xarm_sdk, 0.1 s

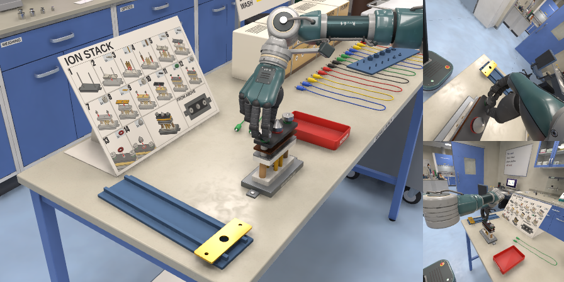R 455 -323 145, 1 0 -100, 4 100 0, 18, tips 16 29 124, 24 62 126, 6 62 125, -10 40 63, -21 39 57. Base. Camera 167 528 636, 38 -78 -50, -90 -44 0
arm.set_servo_cartesian([455.2, -323.1, 144.8, -179.9, 0.3, 177.6])
arm.set_gripper_position(163)
arm.move_thumb(16.0, 28.6, 124.2)
arm.move_index(23.7, 61.9, 125.6)
arm.move_middle(5.8, 62.0, 125.2)
arm.move_ring(-9.7, 40.1, 63.0)
arm.move_little(-20.8, 39.1, 56.8)
base.move(0.0, 0.0, 0.0)

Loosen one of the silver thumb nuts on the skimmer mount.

arm.set_servo_cartesian([455.2, -322.7, 145.0, -180.0, 0.3, 208.1])
arm.set_gripper_position(33)
arm.move_thumb(15.6, 42.8, 121.0)
arm.move_index(22.3, 55.0, 123.8)
arm.move_middle(5.8, 54.0, 122.8)
arm.move_ring(-9.7, 40.1, 60.0)
arm.move_little(-20.3, 40.1, 54.6)
